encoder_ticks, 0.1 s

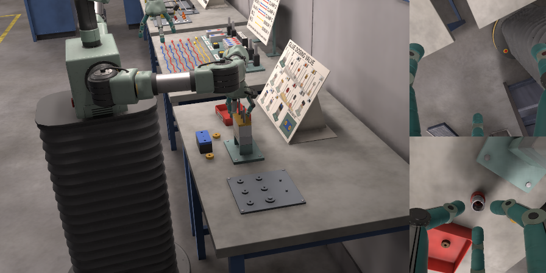R joints 92 20 -97 91 -119 101 44, 516 -59 72, 0 0 -100, -100 8 0, 40, tips 0 -28 147, 24 14 147, -24 14 147. L joints -3 125 28 123 -82 107 -82, 304 337 323, 0 0 -100, 0 -100 0, 142, tips 0 82 147, 71 -41 147, -71 -41 147. Torso joints 355. Base. Camera 21 -1684 864, 19 87 -45, 97 -25 -7
3097,2273,948,3085,689,3197,2554,40,0,-28,147,24,14,147,-24,14,147,2015,3475,2366,3447,1116,3260,1121,142,0,82,147,71,-41,147,-71,-41,147,355,0,0,2048

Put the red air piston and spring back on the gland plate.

3050,2269,935,3078,662,3160,2574,40,0,-28,146,24,14,147,-24,14,147,2014,3475,2366,3446,1116,3260,1120,142,0,82,147,71,-41,147,-71,-41,147,355,0,0,2048
